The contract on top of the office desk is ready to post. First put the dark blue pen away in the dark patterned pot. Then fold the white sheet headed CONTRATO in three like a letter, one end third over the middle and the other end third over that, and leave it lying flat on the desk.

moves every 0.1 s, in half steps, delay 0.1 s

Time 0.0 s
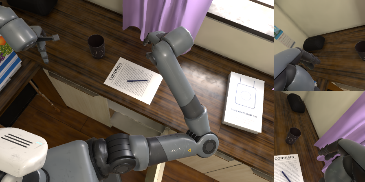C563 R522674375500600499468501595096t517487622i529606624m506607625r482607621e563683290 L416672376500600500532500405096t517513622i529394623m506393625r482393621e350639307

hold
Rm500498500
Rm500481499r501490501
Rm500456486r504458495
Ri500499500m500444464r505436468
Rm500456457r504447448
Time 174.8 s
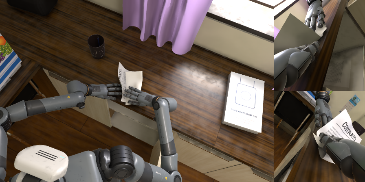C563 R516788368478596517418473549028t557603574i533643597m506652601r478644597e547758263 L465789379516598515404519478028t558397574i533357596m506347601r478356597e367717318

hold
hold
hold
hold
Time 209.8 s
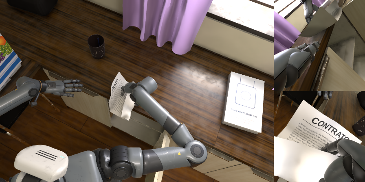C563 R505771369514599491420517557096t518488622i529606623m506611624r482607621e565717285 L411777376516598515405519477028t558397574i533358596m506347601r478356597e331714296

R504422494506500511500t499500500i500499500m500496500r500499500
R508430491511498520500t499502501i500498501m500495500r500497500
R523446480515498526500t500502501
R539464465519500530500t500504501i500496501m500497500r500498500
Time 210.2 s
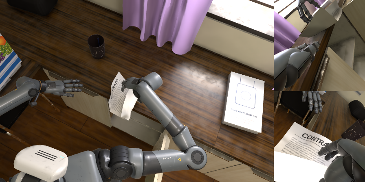C563 R506754368503600498418504557096t517488622i529605624m506605624r482604621e564725277 L411777376516598515405519477028t558397574i533358596m506347601r478356597e331714296

R544482451521500529500t500504501i499494501r500497500 L499500498
R542496445521498529500t500514503i499489502m500494501r500495500e460572402
R540510444519498530500t500503500i500498500m500495500
R536522445519498530500t500510502i500496501m500497501r501495500
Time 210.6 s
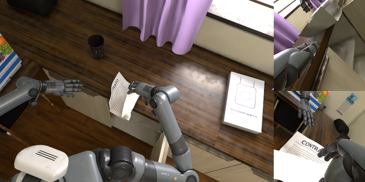C563 R514750358481597514420476555085t517497624i528596626m506601625r483600621e555742256 L411777376516598515405519477028t558397574i533358596m506347601r478356597e331714296

R530534447519498530500t500497499i500502499m500499500r500498500
R524542454517498530500t500501499i500498499m500495500r500495500
R519548462517496530500m500496499r500495500
R513552470516496528500t500502500i500496500m500496500
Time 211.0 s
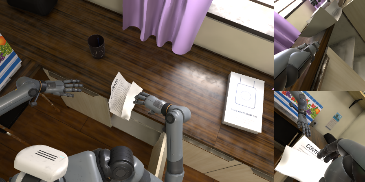C563 R519756349462589526426454550082t517498624i528596625m506598625r483596621e543752244 L411777376516598515405519477028t558397574i533358596m506347601r478356597e331714296

R506554481515498525500t500504500i500495500m500495500r500496500
R501552489514498523500t500504500i499494500m500495500r500495500
R496546495511498520500m500495500
R496538499507500514500t500503500i500497500m500496500e479516501
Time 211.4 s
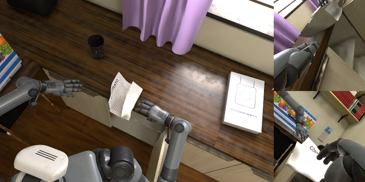C563 R520768344444574537438433540071t517503624i527589625m506591625r484589621e528763240 L410777376516598515405519477028t558397574i533358596m506347601r478356597e331714296

R496522501504500507500t500504500i500497500m500498500
R498508501501500504500t500517500i499490500m500495500
Rt500499500i500499500m500499500
Rt500498500i500502500
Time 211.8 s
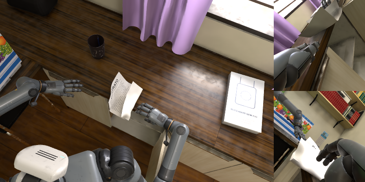C563 R519771345440569539442428538062t517508624i527585625m506588625r484588621e527764241 L411777376516598515405519477028t558397574i533358596m506347601r478356597e331714296

R498500501r500499500
R490500508494504502500t500495499i500505500m500503500r500502500
R478500516491508503500i500504500m500503500
R471500521490506508500t500495500i501505500m500505500r500505500
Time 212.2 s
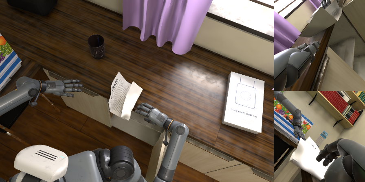C563 R518771345440570539443428540065t517506624i527587625m506588625r484588621e527764241 L411777376516598515405519477028t558397574i533358596m506347601r478356597e331714296

R472500522491502510500t500498500i500502500m500502500r500502500
R472502522492500509500t500494500i500505500m500506500r500506500
R471504521494500508500t500496500m500504500
R470506519
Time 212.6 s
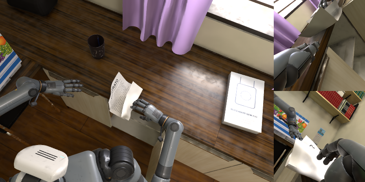C563 R512772350436568535448428546074t517502624i528592625m506592625r483592621e527765243 L411777376516598515405519477028t558397574i533358596m506347601r478356597e331714296

R472510516t500501500i500499500m500499500r500498500
R473512514t500507500i500497500m500498500
R477512512t500502500i500498500r500498500
R480514511t500501500r500495500
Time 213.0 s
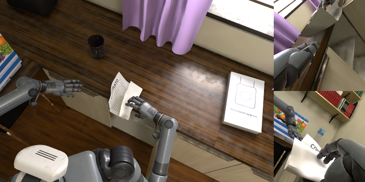C563 R505774354435567534450427547075t517502624i528593625m506594625r483593621e526767245 L411777376516598515405519477028t558397574i533358596m506347601r478356597e331714296

R484518510t500504500i500496500m500497500r501493500
R486520509t500502500i500498500m500498500r500499500
R488518508t500505500i500495500m500495500r500496500
R489518506t500504500i500495500m500495500r500496500
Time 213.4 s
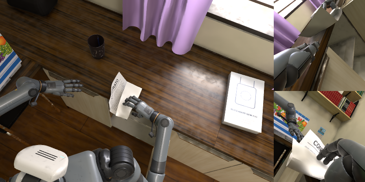C563 R502778356435567534450427547070t517504624i528590625m506591625r484589621e524769246 L411777376516598515405519477028t558397574i533358596m506347601r478356597e331714296

R493518504t500504500m500495500
R497512503t500500499i500499500m500499500r500497500
R498504501498500501500t500504500i500498500m500499500r500496500
Rt500502500m500498500r500499500
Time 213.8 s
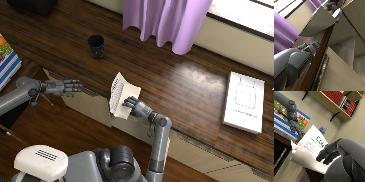C563 R500781357435567534450427547063t517507623i527586625m506587625r484584621e524769247 L411777376516598515405519477028t558397574i533358596m506347601r478356597e331714296

Rt500504500i500497500m500498500r500496500
Rt500509500i500495500m500497500
Rt500499500i500499500m500499500r500502500
Rt500498500i500501500
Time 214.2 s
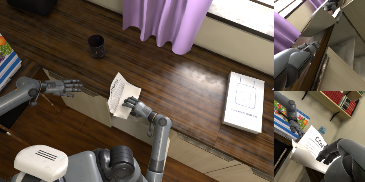C563 R500781357434567534450428547053t517514623i527582625m506585625r484581621e524769247 L411777376516598515405519477028t558397574i533358596m506347601r478356597e331714296

Rt500495500
hold
hold
hold
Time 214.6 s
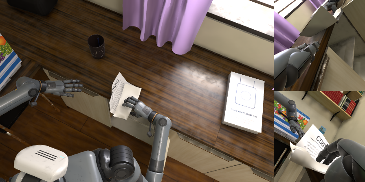C563 R500781357434568534450428547058t517510623i527584625m506584625r484584621e524769247 L411777376516598515405519477028t558397574i533358596m506347601r478356597e331714296

hold
hold
hold
hold
